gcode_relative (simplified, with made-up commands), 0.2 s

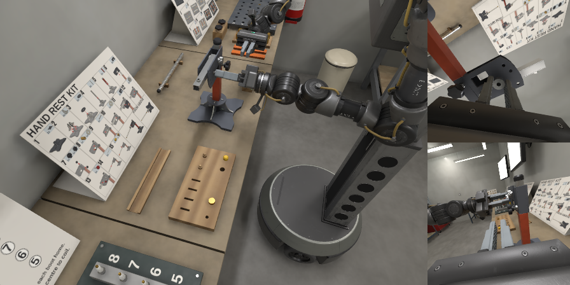R 468 -10 226, 1 100 0, 100 -1 1, 10. L 504 171 251, 100 -1 0, 1 77 64, 24. Base. Camera 295 856 771, 20 -61 -77, -95 -33 1

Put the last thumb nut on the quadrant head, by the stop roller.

T1 G91 G1 X0.0 Y0.0 Z0.0 A0.0 B0.0 C0.0 S9.8
T2 G91 G1 X0.1 Y0.0 Z1.0 A21.8 B-0.1 C0.0 S20.6
